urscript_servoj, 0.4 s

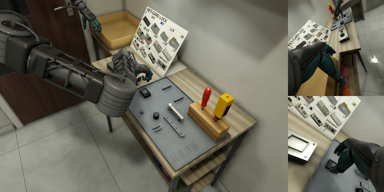R joints 62 53 -93 114 24 -62 80, 506 -179 85, 2 0 -100, 100 1 2, 51, tips 15 14 125, 24 80 126, 7 80 126, -10 40 66. L joints 38 83 -57 101 115 -52 -64, 453 393 149, 0 0 -100, -42 91 0, 96, tips 15 12 123, 21 -106 124, 4 -106 125, -13 -107 122. Torso joints 418. Base. Camera 93 -871 783, 37 60 -71, 85 -53 -1
servoj([1.0784, 0.9202, -1.6238, 1.9887, 0.4246, -1.0854, 1.3928]) # right
rq_move(120) # right
set_thumb([0.015, 0.014, 0.125]) # right
set_index([0.024, 0.080, 0.126]) # right
set_middle([0.007, 0.080, 0.126]) # right
set_ring([-0.010, 0.040, 0.066]) # right
servoj([0.6635, 1.4457, -0.9877, 1.7578, 2.0147, -0.9016, -1.1194]) # left
rq_move(0) # left
set_thumb([0.015, 0.012, 0.123]) # left
set_index([0.021, -0.106, 0.124]) # left
set_middle([0.004, -0.106, 0.125]) # left
set_ring([-0.013, -0.107, 0.122]) # left
set_torso([0.418])
set_base([0.000, 0.000, 0.0000])

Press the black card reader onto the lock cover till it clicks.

servoj([1.0665, 0.9650, -1.6318, 1.9773, 0.4066, -1.0429, 1.3997]) # right
set_ring([-0.010, 0.040, 0.065]) # right
servoj([0.6640, 1.4456, -0.9877, 1.7581, 2.0133, -0.9022, -1.1182]) # left
